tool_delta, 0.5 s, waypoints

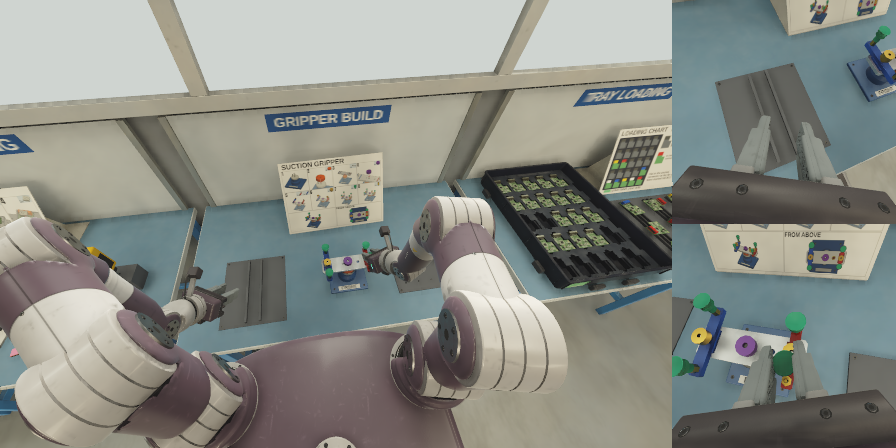R 113 736 428, -32 75 58, 88 0 48, 23. L -312 697 283, 22 75 62, 94 1 -35, 32. Base. Camera 897, 0 80 60, 100 0 0

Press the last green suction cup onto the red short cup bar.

R490496495500500500477 L500500500 B500500500
